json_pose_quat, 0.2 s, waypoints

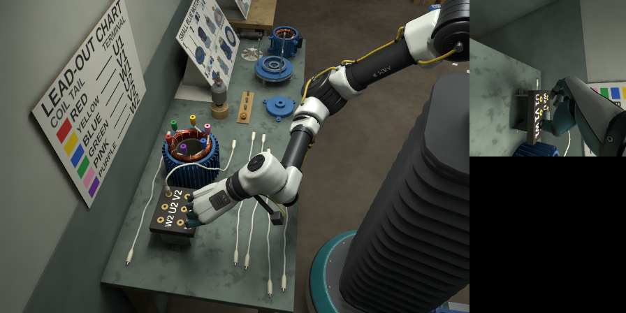R 377 -582 142, -17 -55 -82, 92 -37 7, 13, tips 17 27 106, 17 67 107, 6 43 74, -10 40 66, -21 39 60. Base. Camera 752 -300 911, -58 -28 -77, -44 90 0
{"arm": {"position": [0.377, -0.582, 0.142], "rotation": [0.194, 0.796, 0.524, -0.233], "gripper": 0.013, "thumb": [0.017, 0.027, 0.106], "index": [0.017, 0.067, 0.107], "middle": [0.006, 0.043, 0.074], "ring": [-0.010, 0.040, 0.066], "little": [-0.021, 0.039, 0.060]}, "base": [0.000, 0.000, 0.000]}

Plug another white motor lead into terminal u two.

{"arm": {"position": [0.381, -0.566, 0.135], "rotation": [0.152, 0.816, 0.530, -0.173], "ring": [-0.010, 0.040, 0.065]}, "base": [0.000, 0.000, 0.001]}
